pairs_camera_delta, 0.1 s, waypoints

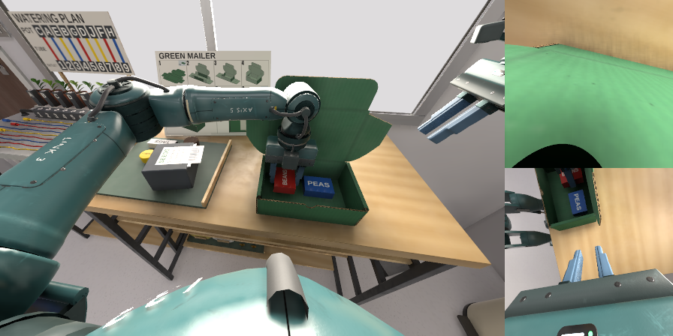R 361 -73 337, -42 62 66, 15 -67 72, 24. L 88 30 459, -1 73 68, 99 11 -11, 54. Base. Head 8 43. Camera 370, 0 -73 -68

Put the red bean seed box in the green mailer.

R: position x=+0 y=+0 z=+0 rotation rx=+0.0 ry=+0.6 rz=-0.3 | L: position x=+0 y=+6 z=+5 rotation rx=+0.0 ry=-0.2 rz=-0.4 grip=-13 | base forward=+0 left=+0 turn_left=+0.0 | head pan=-1.1 tilt=-0.8
